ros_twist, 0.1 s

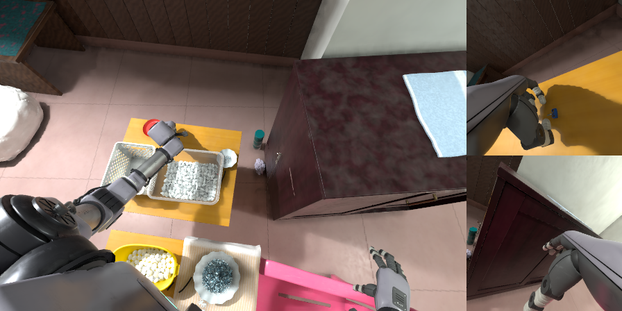R 373 -315 220, 23 7 -97, 97 9 24, 96, tips 15 -12 123, 26 105 124, 5 106 125, -16 106 122, -40 102 103. L 375 518 9, -11 -7 -99, -61 -78 13, 16, tips 15 -26 109, 23 -70 110, 5 -43 74, -11 -41 65, -27 -38 59. Base. Head 38 69. Camera 204 35 905, 28 22 -93, 62 -79 0

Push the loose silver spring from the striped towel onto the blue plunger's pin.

right_twist: {linear: {x: 0.000, y: 0.000, z: 0.000}, angular: {x: 0.00, y: 0.00, z: 0.00}}
right_gripper: {position: 0.096}
right_thumb: {thumb_x: 0.000, thumb_y: 0.000, thumb_z: 0.000}
right_index: {index_x: 0.000, index_y: 0.000, index_z: 0.000}
right_middle: {middle_x: 0.000, middle_y: 0.000, middle_z: 0.000}
right_ring: {ring_x: 0.000, ring_y: 0.000, ring_z: 0.000}
right_little: {little_x: 0.000, little_y: 0.000, little_z: 0.000}
left_twist: {linear: {x: 0.004, y: -0.007, z: 0.002}, angular: {x: 0.10, y: -0.01, z: 1.05}}
left_gripper: {position: 0.016}
left_thumb: {thumb_x: 0.000, thumb_y: 0.000, thumb_z: 0.000}
left_index: {index_x: 0.000, index_y: 0.000, index_z: 0.000}
left_middle: {middle_x: 0.000, middle_y: 0.000, middle_z: 0.000}
left_ring: {ring_x: 0.000, ring_y: 0.000, ring_z: 0.000}
left_little: {little_x: 0.000, little_y: 0.000, little_z: 0.000}
cmd_vel: {linear: {x: 0.000, y: 0.000}, angular: {z: 0.00}}
head: {pan: 0.00, tilt: 0.00}
